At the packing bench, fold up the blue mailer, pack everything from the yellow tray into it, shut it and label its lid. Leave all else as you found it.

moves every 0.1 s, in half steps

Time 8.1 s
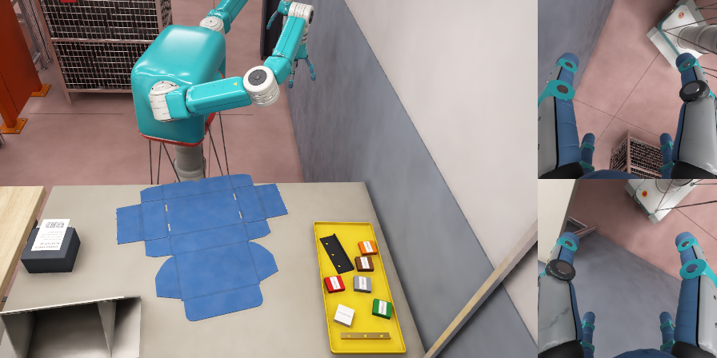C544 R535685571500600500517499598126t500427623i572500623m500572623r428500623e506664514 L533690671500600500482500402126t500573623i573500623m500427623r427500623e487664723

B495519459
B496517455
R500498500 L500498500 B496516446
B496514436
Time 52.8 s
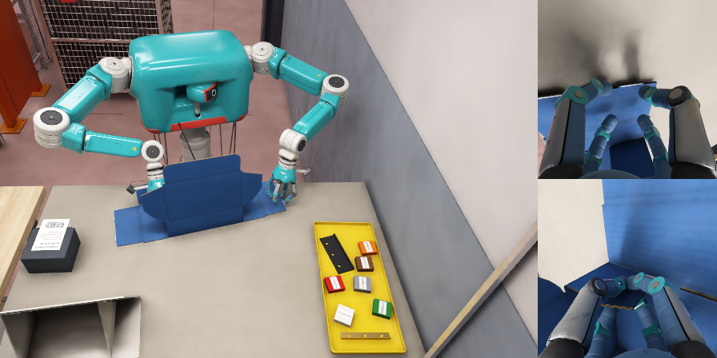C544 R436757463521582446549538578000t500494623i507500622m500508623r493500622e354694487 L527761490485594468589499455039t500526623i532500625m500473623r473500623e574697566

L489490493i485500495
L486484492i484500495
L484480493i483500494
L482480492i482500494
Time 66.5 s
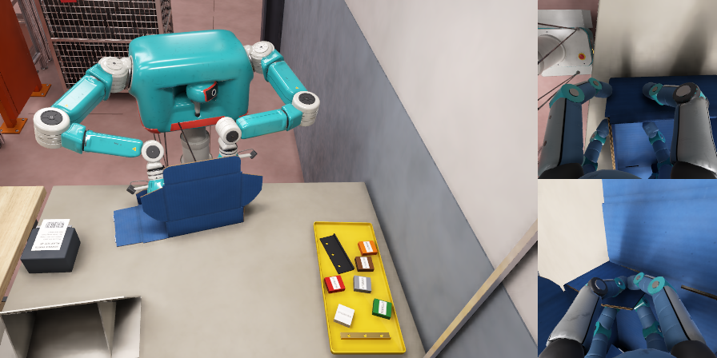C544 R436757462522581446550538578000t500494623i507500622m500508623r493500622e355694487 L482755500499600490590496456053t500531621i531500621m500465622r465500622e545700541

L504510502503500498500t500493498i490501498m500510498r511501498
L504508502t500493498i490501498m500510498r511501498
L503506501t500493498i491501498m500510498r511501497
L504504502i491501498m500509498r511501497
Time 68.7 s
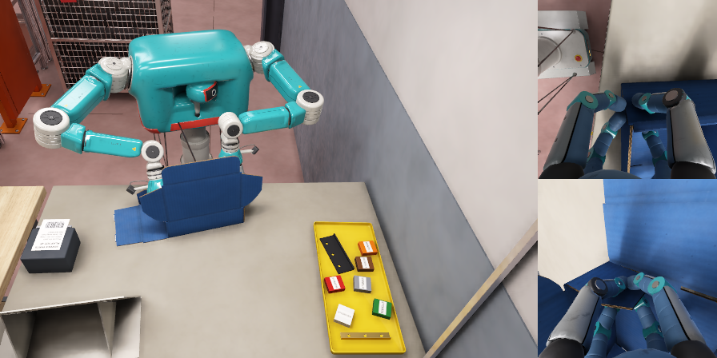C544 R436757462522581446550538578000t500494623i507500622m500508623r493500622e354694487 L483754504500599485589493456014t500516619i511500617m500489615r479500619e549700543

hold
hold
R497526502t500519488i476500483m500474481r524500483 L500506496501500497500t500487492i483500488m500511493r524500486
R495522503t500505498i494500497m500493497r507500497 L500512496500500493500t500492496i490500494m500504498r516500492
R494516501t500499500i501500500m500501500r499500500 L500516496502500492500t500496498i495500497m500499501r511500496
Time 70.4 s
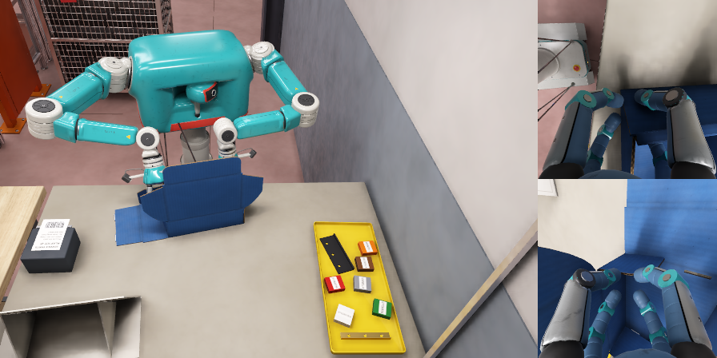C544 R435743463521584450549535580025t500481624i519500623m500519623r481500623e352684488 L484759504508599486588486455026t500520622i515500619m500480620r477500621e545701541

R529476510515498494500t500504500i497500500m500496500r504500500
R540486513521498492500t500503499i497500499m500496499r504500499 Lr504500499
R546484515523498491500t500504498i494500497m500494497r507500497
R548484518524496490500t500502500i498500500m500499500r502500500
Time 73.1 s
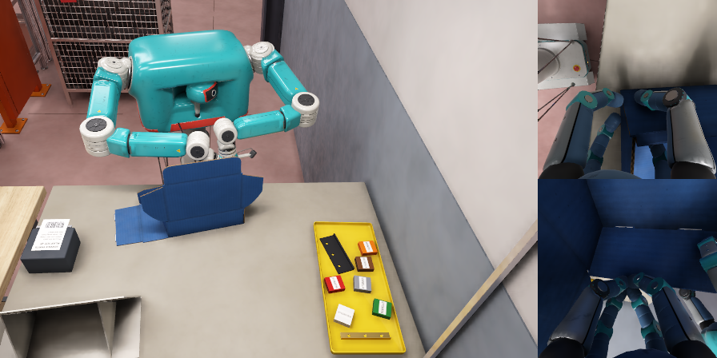C544 R492743479556582493545477586000t500494624i508500624m500506624r492500625e389696485 L484759504508599486588486455026t500520621i515500620m500480620r477500621e545701541

Ri494500497
hold
R501502502
R503510501500502500500
R505514501t500505497r507500496 Lt500495499i498500499m500502500r507500498
R503520501
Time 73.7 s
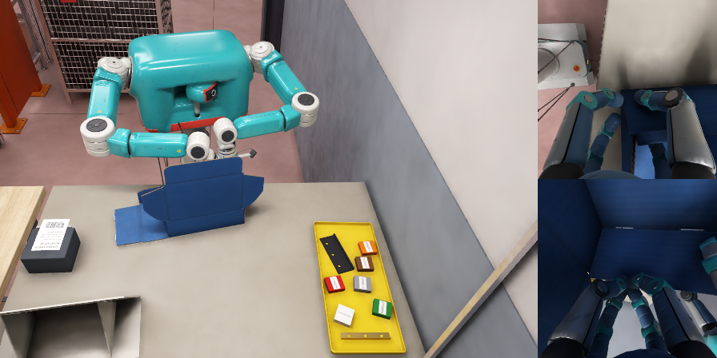C544 R492743479557582492545477586000t500494624i508500623m500507625r492500624e389697485 L484759504509599486588486455026t500520622i515500620m500481620r477500621e545701541

R501524502
R500528500
R500532500t500505497
R498536501i495500498
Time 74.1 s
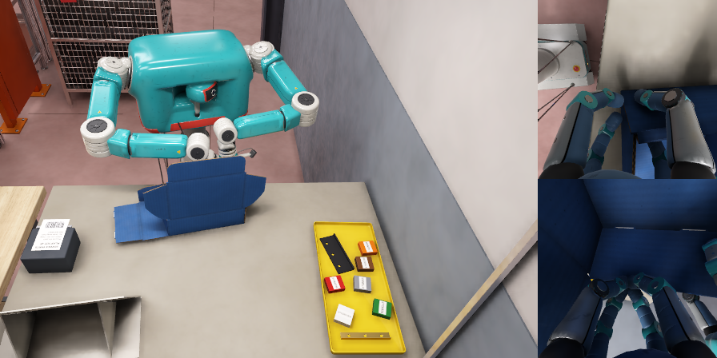C544 R493744479558581492545476586001t500494624i507500623m500509625r493500624e389697485 L484759504509599486588486455024t500520622i515500620m500482620r478500621e545701541

R498540501
Ri496500498m500490495
R498542501r506500496
R498544501
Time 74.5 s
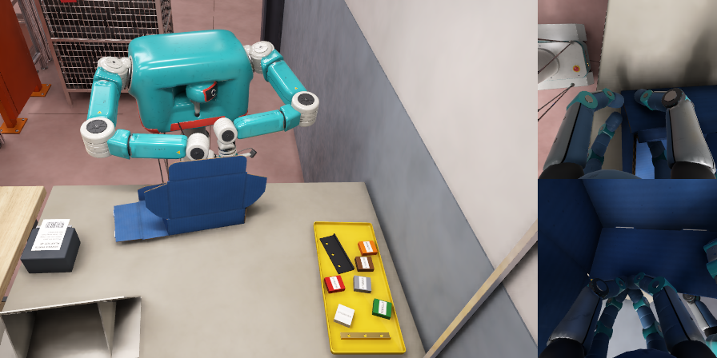C544 R493744479559580492545476586002t500494624i507500622m500509624r493500624e389698485 L484759504509599486588486455025t500520622i515500620m500482620r478500621e545701541

R496544500
Rt500504497r505500497 Lt500494497i500500501r505500498
hold
Ri496500499
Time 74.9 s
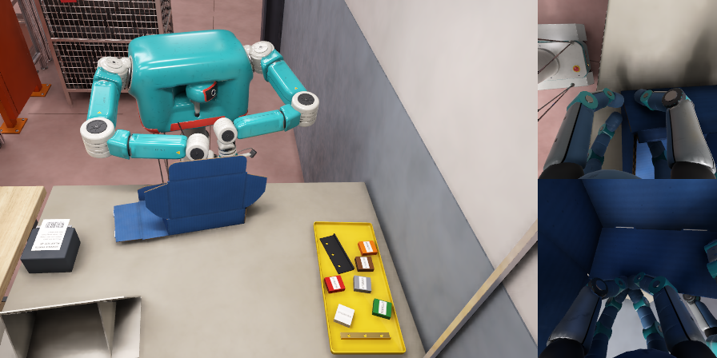C544 R493744479559580492544475586002t500494623i508500622m500509624r492500623e389698485 L484759504509599486588486455024t500520622i515500621m500482620r478500621e545701541

Lt500494498i497500499
R496540500i497500499 L499504498502502499500t500497499i499500499r503500499
R496532500 L501510497502502496500t500499500i501500500r501500500
R496524500 L501516495505502492500t500501500i502500500m500499500r498500500
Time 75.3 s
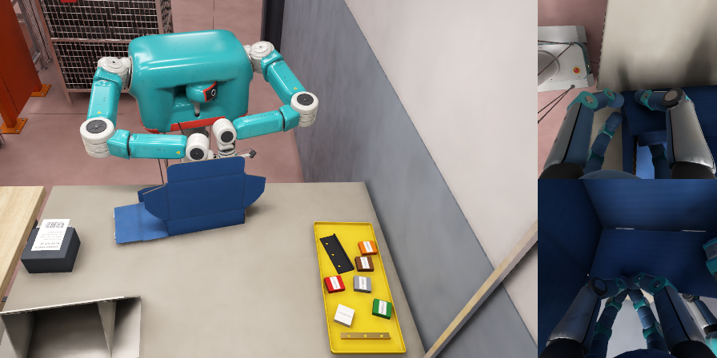C544 R492744479559581492545476586002t500494623i508500622m500509624r492500623e389698485 L484760504511598486588484454025t500520622i515500620m500482620r478500621e545701541

R498516501 L501522495504502491500t500503500i503500500m500497500r497500500
R498508501t500504498 L501520497503500494500t500502501i505500502m500498503r496500502
R499500503 L502512499t500502501i505500502r496500502
R501494502r504500498 Li504500502
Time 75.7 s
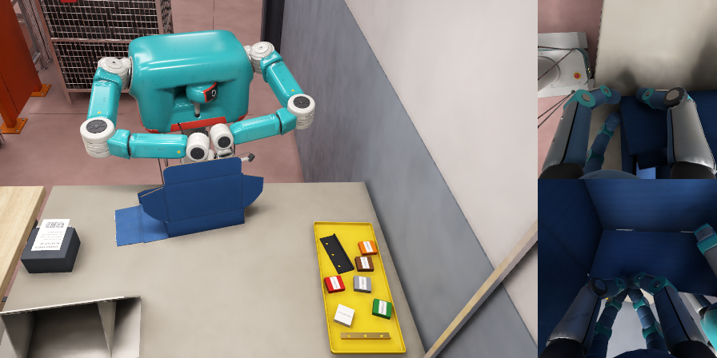C544 R492744479557582493545476586001t500494623i508500623m500508624r492500623e389697485 L484763503514598488587482454030t500523623i520500622m500479623r472500623e542702539

Lm500498501
Lt500490496i486500494m500513494r515500495
Rm500491496 Lt500479490i472500484m500527484r530500486
Rt500503498 Lt500480489i473500483m500526483r530500484
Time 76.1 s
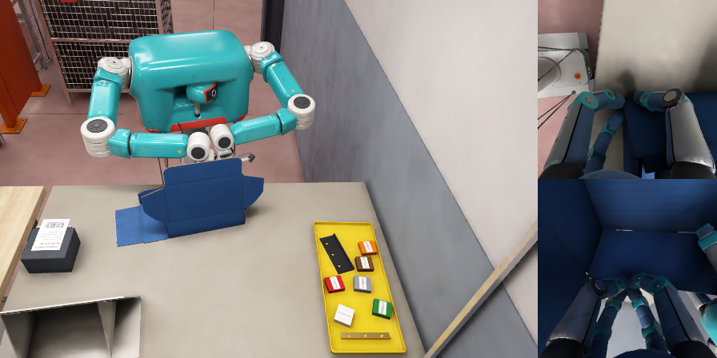C544 R492743479556582492546477586000t500494623i508500623m500507624r492500623e389697485 L484764503514598489587482454014t500517621i510500618m500489618r480500621e542702540

Lt500482489i480500487m500522486r527500484
Lt500487492i490500494m500509495r521500488
L498494504m500508496
Li490501495r521501488
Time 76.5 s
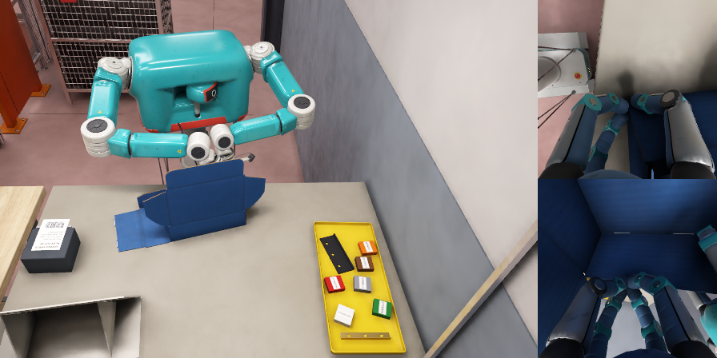C544 R492743479556582493545477586000t500494623i508500623m500506624r492500623e389697485 L484763503514598489587482454009t500515620i507500617m500493616r481500620e542702540

Li490501495r521501488
hold
Li490501494m499507496r521501487
Li490502494m499507497r521502487
R499506503500498500500 Lt500487492i490502494m499507497r522502487
R499516503500492500500 Li491502494m498507497r522502487
R501522502498492501500 Lt500486491i489502493m498508496r524502485
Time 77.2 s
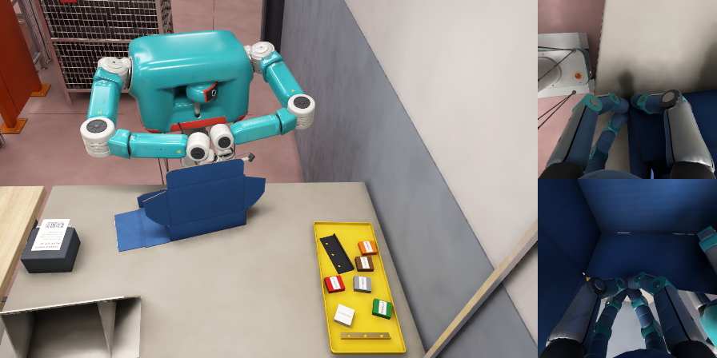C544 R492743479557582494543476587000t500494623i508500622m500506624r492500623e389697485 L484764503514598489587482454008t500515620i507500617m500493617r481500620e542702540

R500526500 Lt500483489i485502490m498512493r527502482
R498532501 L498492501t500481487i482502487m498515490r530502478
R497536499 Lt500480485i481502485m498517488r530502476
R497538499 Lt500481486i482503486m500521482r529503477
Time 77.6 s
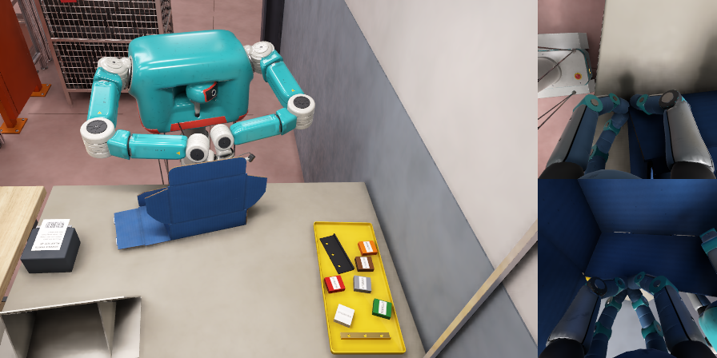C544 R493744479559581494541476588000t500494623i508500622m500507624r492500623e389698485 L484764504514598489587482454007t500514619i506500617m500493617r483500620e542702540

R496540500501500506500 Li482503486r528503477
R496542500t500503498 Li479500482r527503478
Lm500520483r527503478
R496542500 Lt500483488r527503479
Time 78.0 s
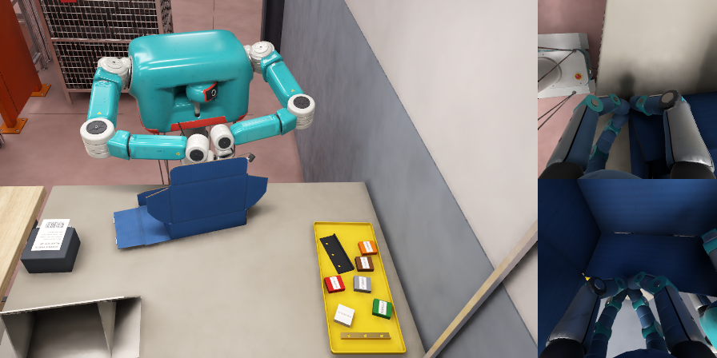C544 R493744479559580495541476588001t500494623i508500622m500508624r492500623e389699485 L484764504514598489587482454005t500512618i506500616m500494616r485500620e542702540

Lr526503479
R496544500 Lr526503479
Ri497500499 Lr526503479
Lr526503478
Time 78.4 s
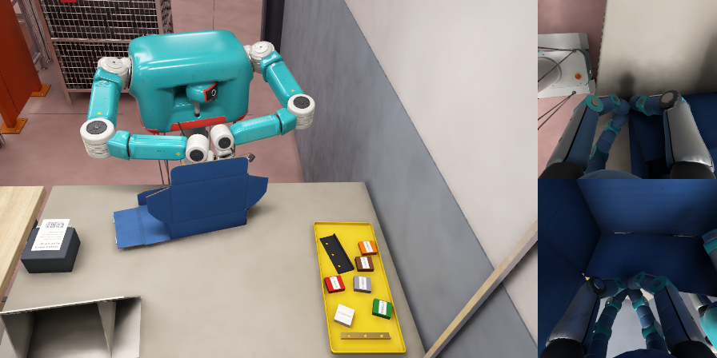C544 R493744479559580495541476588001t500494622i508500622m500508624r492500623e389699485 L484764504514598489587482454005t500512618i505500616m500494616r485500619e542702540

Lr526503478
Lr526504478
Lt500489494i487500490m500513491r520504486
Lt500493496i492500494m500508495r514505490
Lt500496498i496500497m500504498r510505493
Lt500498499i499500499m500501500r507505495
Lt500499500i501500500m500499501r505505496
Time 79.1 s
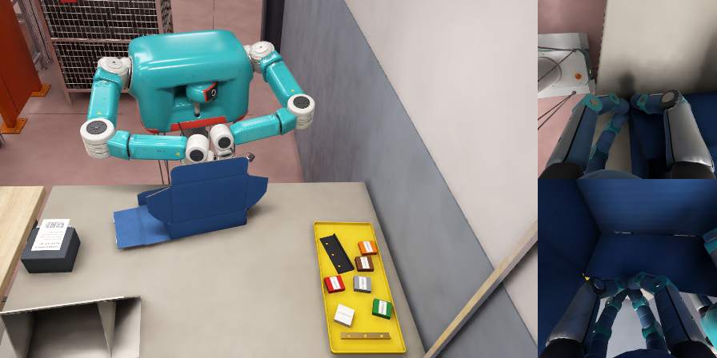C544 R493744479559580495541476588001t500494622i508500622m500508624r492500623e389699485 L484764504514598489587482454008t500515620i507500617m500493617r484500620e542702540

Lt500495499i498500500m500501501r507505497
Li498500500m500501500r506504497
Li498500500m500501500r505504497
Lt500495498i499500500r503504499
Rt500503498 Lm500500501r502504499
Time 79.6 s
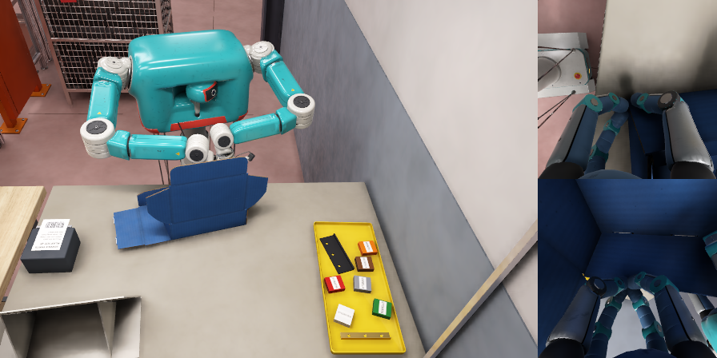C544 R493744479559580495541476588001t500494622i508500622m500508624r492500623e389699485 L484763504514598488587482454009t500515622i508500619m500492618r484500620e542702540

Rr504500498 Lr502504499
L499498498i499500500r502504499
R496548500 L499502498i500500501r501504499
Lr501504499
Lr501504500
Li499500499m500500499r501504500
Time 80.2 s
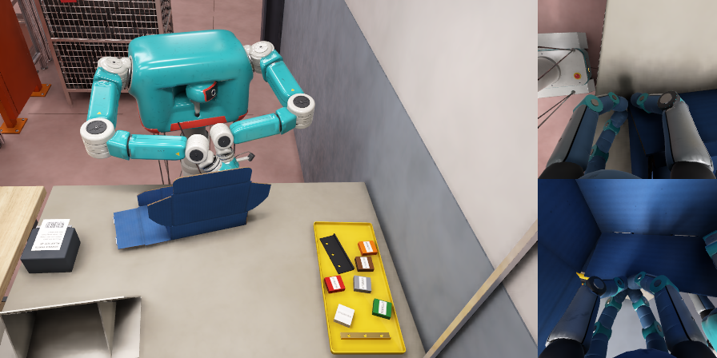C544 R493744479560580495541476588001t500494622i508500622m500508624r492500623e389699485 L484763504515598488587482454010t500515622i508500620m500491619r484500620e542702540

Lr501504500
Lr500504500
Lr500504500
Lr500504500
R495544499 Lt500488493i490500494m500510494r512505494
R496536500 Lt500479485i479500483m500522484r524505484
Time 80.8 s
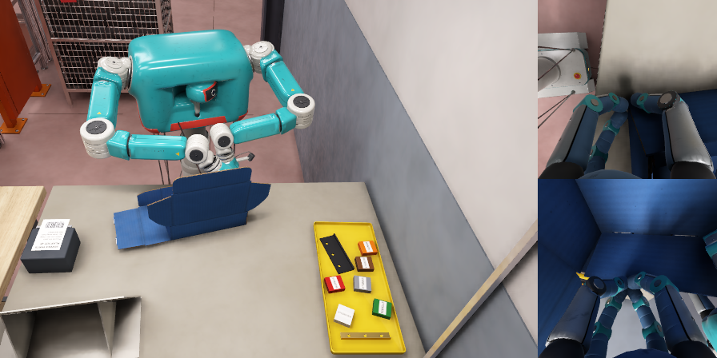C544 R493744479560580495541476588001t500494622i508500622m500508624r492500623e389699485 L484763504515598488587482454008t500514621i507500618m500492618r485500620e542702540

R496526500 Lt501476482i475500478m500525479r528504479
R498518501 Lr526504481
R501516502i496500499 Lm500524480r526505481
R501516502 Lt501479484r526505481
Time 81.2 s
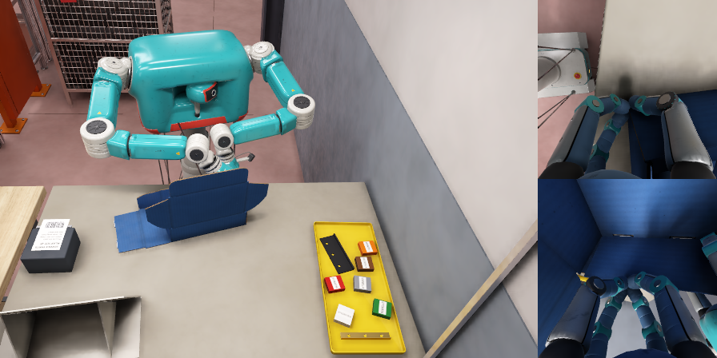C544 R492744479558582495541476588001t500494622i508500622m500508624r492500623e389698485 L484764504514598488587482454004t500512620i505500617m500494617r486500619e542702540

Lt501479484r526505481
Lt501479484r526505481
Lt501479484r526505481
L500500500t501479484r526505481
Lt501479483r526505480
Lt501479483r526505480
Lt501479484r526505481
Lt501479484r526506481
Lt501479483r526506481
R501522502 Lt501479483r526506481
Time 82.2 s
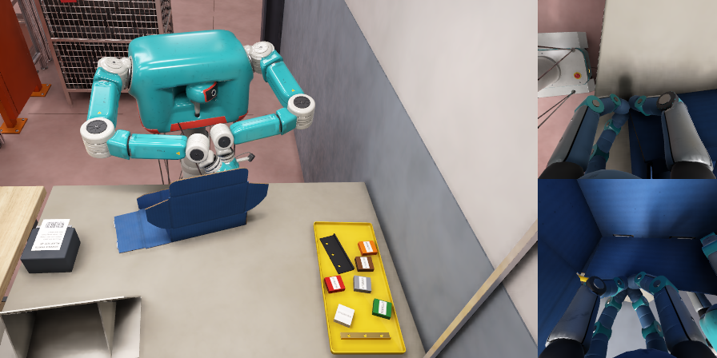C544 R492744479557582495541477588001t500493622i508500622m500508624r492500623e389698485 L484764504514598488587482454004t500512620i505500617m500494617r486500619e542702540

R501530502 L500502500t501479483r526506481
R501538502 L500504500t501478483r526506481
R499546503 L500506500t501478483r526506481
R498548501 Lt501478483r526506481
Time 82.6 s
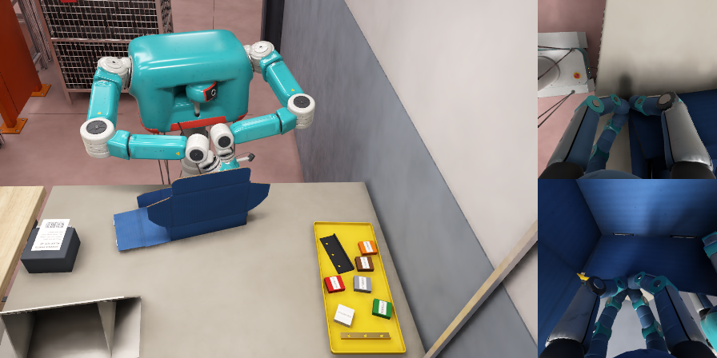C544 R493744479559580494541476588001t500493622i508500622m500508624r492500623e389699485 L484764504514598488587482454004t500512620i505500617m500494617r486500619e542702540

Lt501478483r526506481
Lt501478483r525506482
Lt501478483r525506482
R498548501 Lt501478483r525506482
Lt501478482r525506482
Rr503500498 Lt501478482r525506482
Lt501481486i479500482m500521483r522507485
Lt501484489i483500487m500517488r518507489
Lt501487491i486500490m500514491r514508492
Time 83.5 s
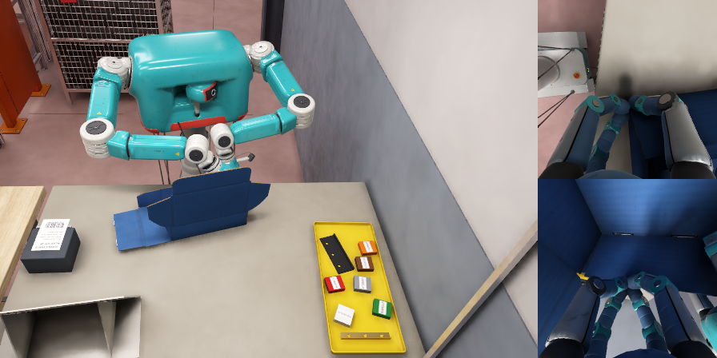C544 R493744479560580494541476588001t500494622i508500622m500508624r492500623e389699485 L484764504514598488587482454004t500512620i505500617m500494617r486500619e542702540

Lt501488492i489500492m500511493r511508494
Lt501489494i490500494m500509495r509508496
Lt501490494i492500495m500508496r507508497
Lt501491495m500507497r505508498
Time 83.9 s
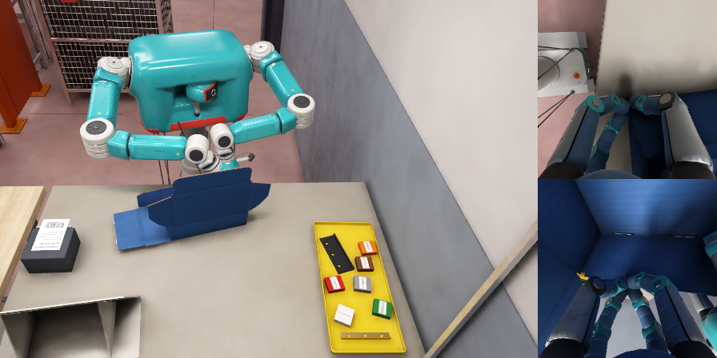C544 R493744479560580494541476588001t500494622i508500622m500508624r492500623e389699485 L484764504514598488587482454005t500512620i506500618m500494617r486500619e542702540

Rr504500498 Lt501491494i493500495m500506496r504508498
L499506498t501490494i494500496m500506497r504508499
R496544500 Lt501490494r503508499
R495530499 Lt501491494m500505497r503508499
R496514500 Lt501490494r503507498
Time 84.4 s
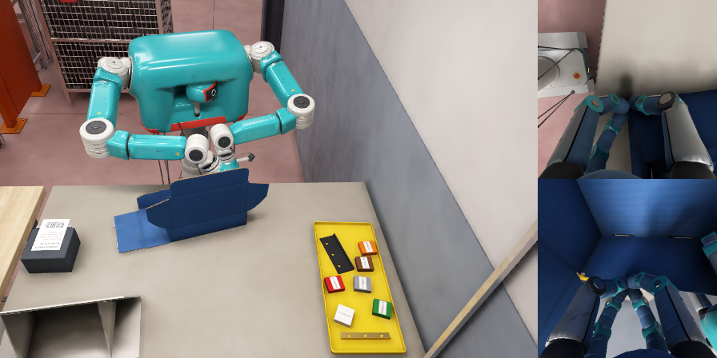C544 R492744479558581495541476588001t500494622i508500622m500508624r492500623e388699485 L484764504514598488587482454005t500512620i506500618m500494617r486500619e542702540

R498498501i495500499 Lt501491495i494500497r503507499
R498486501 Lt501491495r503507499
R498486501 Lt501491495r503507500
Lt501490495i493500496m500507497r505507499
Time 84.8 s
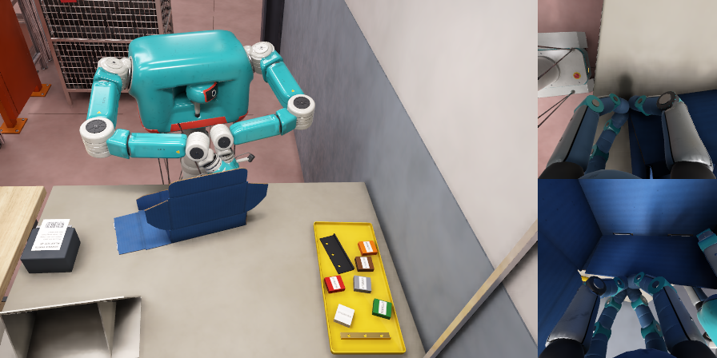C544 R492742479556582495542477588000t500493622i508500623m500506624r492500623e389697485 L484764503514598488587482454005t500511619i506500618m500493617r485500620e542702539

R501496502 Lt501492496i495500497m500505498r504506499
Lt501491495i493500496m500507497r506506497
R498498501 Lt501491495r506506497
R496504500 Lt501491495r506506498
R493512500 Lt501491495r506507498
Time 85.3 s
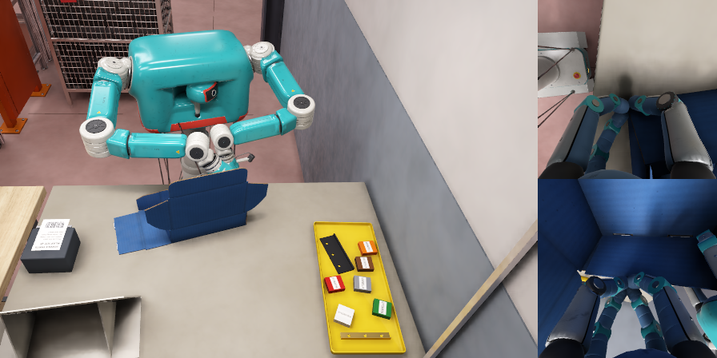C544 R491743479556582495542477588000t500493622i508500623m500506624r492500623e389697485 L484764503514598488587482454004t500511620i506500618m500493618r485500620e542702539

R494516497 Lt501491495r506507498
R495518499 Lt501491495r506507498
R495524499i496500497m500493496 Lt501491495r506507498
R492532498 Lt501491495r506507497
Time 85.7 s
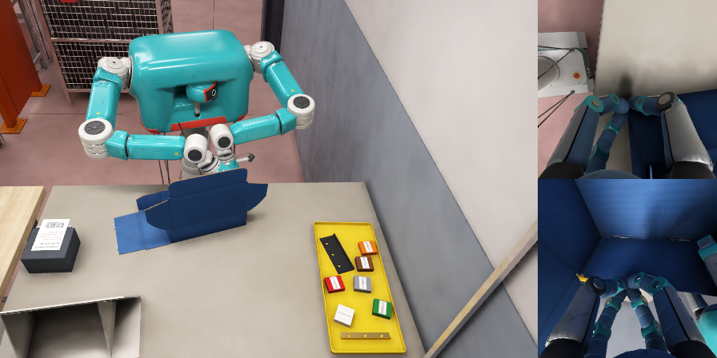C544 R490745479557582495541477588000t500493622i508500623m500505623r491500623e388699485 L484764503514598488587482454004t500511620i506500618m500493618r485500620e542702539

R491540496r504500498 Lt501491495r506507497
R498522497i496500498r504500498 Lt501491495r506507497
R498508501 Lt501491495r506507498
Lt501491495r506507497
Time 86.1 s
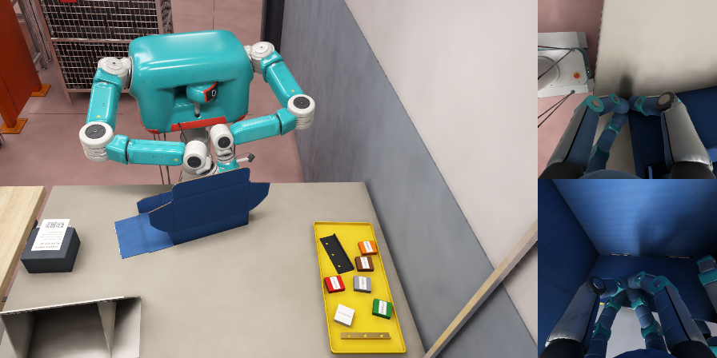C544 R490750478556582495542477588000t500493622i509500623m500505623r491500623e387702485 L484764503514598488587482454004t500511620i506500618m500493618r485500620e542702539

Lt501491495r506507497
Lt501491495r506507497
Lt501491495r506507498
Lt501492495r506507498
R498494501 Lt501491495r506507498
R498482501 Lt501491495r506507497
R501468502 Lt501491495r506507497
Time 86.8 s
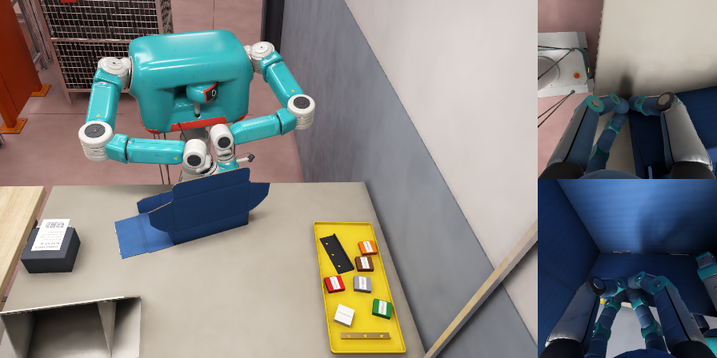C544 R490748478556582495542477588000t500493622i509500623m500505623r491500623e387701485 L484764503514598488587482454004t500511620i506500618m500493618r485500620e542702539

R504466502 Lt501491495r506507497
R506472503t500498500i501500501m500498500r498500501 Lt501491495r506507498
R512480505t500499500i500500501 Lt501492495r506507498
R516488507t500499500 Lt501491495r506507498
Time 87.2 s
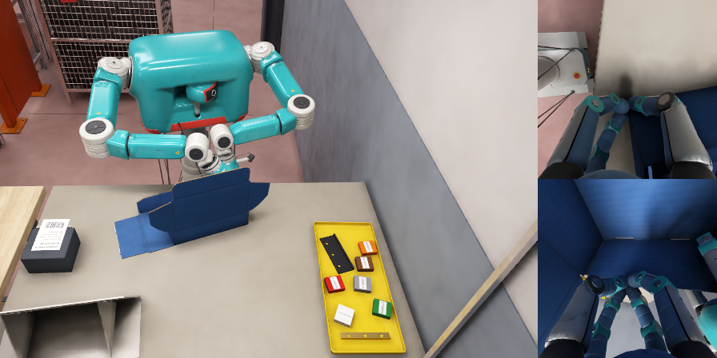C544 R492743479556582495542477588000t500492622i510500624m500506624r489500624e388698485 L484764503514598488587482454004t500511620i506500618m500493618r485500620e542702539

R510496506i498500500r501500500 Lt501491495r506507498
R504498502t500501501i497500500r501500500 Lt501491495r506507497
Lt501492495r506507497
Rt500503497i492500494m500488493r506500495 Lt501491495r506507497
Rt500515489i476500481m500473480r522500482 Lt501491495r506507498
R502494503t500523480i466500466m500464464r532500467 Lt501492495r506507498
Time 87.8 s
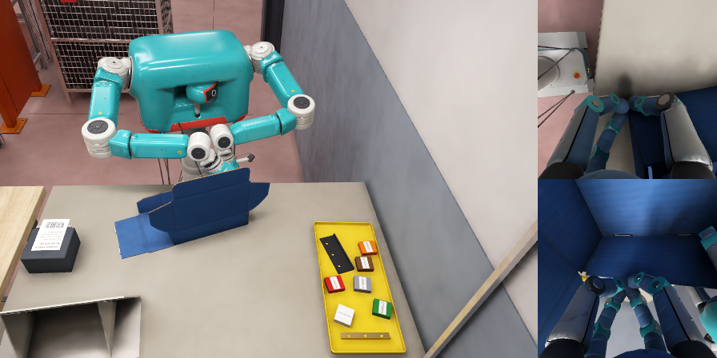C544 R493743479556582495542477588000t500494621i508500623m500503623r492500622e390698485 L484764503514598488587482454004t500511620i506500618m500493618r485500620e542702539

R505492504t500516488i474500478m500472476r523500480 Lt501492495r506507498
R506498503t500509494i484500488m500480485r513500490 Lt501491495r505507498
R504506502t500501499i494500496m500490494r504500498 Lt501492495r506507497
R501510502t500498500i499500499m500496497r499500501 Lt501492495r506507497
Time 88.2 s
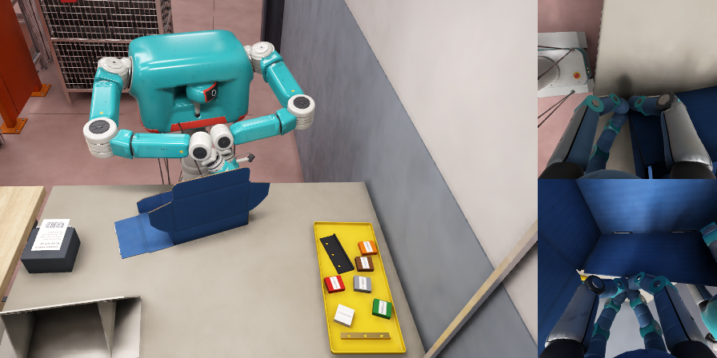C544 R494743480556582495542477588000t500494621i508500622m500503623r492500620e391698485 L484764503514598488587482454004t500511620i506500618m500493618r485500620e542702539

R498510501t500498500r499500501e497498499 Lt501492495r506507497
R498514501e500502500 Lt501492495r506507498
R497516499i499500500m500495497 Lt501492495r506507498
Rm500495497 Lt501492495r506507497
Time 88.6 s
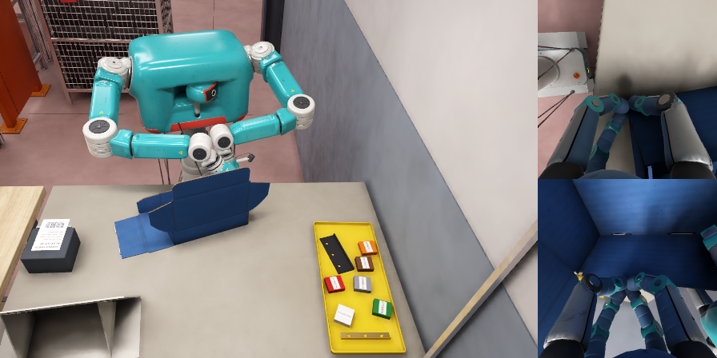C544 R494744480557582495541477588000t500492621i507500620m500504623r490500622e391698485 L484764503514598488587482454004t500511620i506500618m500493618r485500620e542702539

Ri501500500 Lt501492495r506507497
Lt501492495r506507497
Rm500496497r502500499 Lt501492495r506507497
Ri501500501 Lt501492495r506507497
Rt500501500m500496498 Lt501492495r506507497
Ri502500501m500496498 Lt501492495r506507497
Lt501492496r506507498
Lt501492496r506507498
Rm500497498 Lt501492496r506507498
Lt501492495r506507497
Lt501492495r506507497
Lt501492495r506507497
Rr503500500 Lt501492495r506507497
Lt501492495r506507497
Rr503500499 Lt501492495r506507497
Lt501492495r506507497
Rm500497499 Lt501492495r506507497
Lt501492496r506507498
Rm500498499 Lt501492496r506507498
Lt501492496r506507498
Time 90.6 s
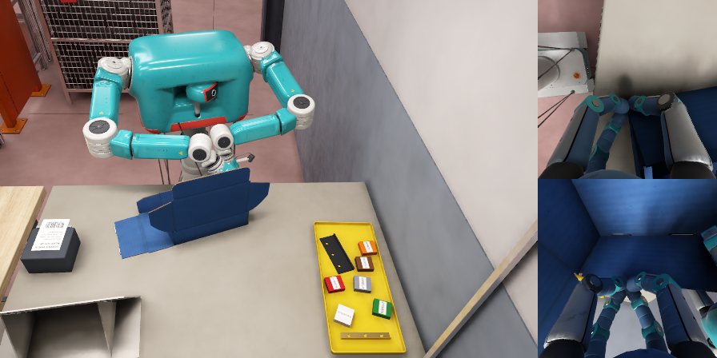C544 R494744480557582495541477588000t500492621i507500619m500505622r490500622e391698485 L484764503514598488587482454004t500511620i506500618m500493618r485500620e542702539

Lt501492495r506507497
Lt501492495r506507497
Rr503500499 Lt501492495r506507497
Lt501492495r506507497
Lt501492495r506507497
Lt501492495r506507497
Lt501492496r506507497
Lt501492496r506507497
R497512499 Lt501492496r506507497
R497518499 Lt501492495r506507497
R496526498 Lt501492495r506507497
R495532499i502500502m500495501 Lt501492495r506507497
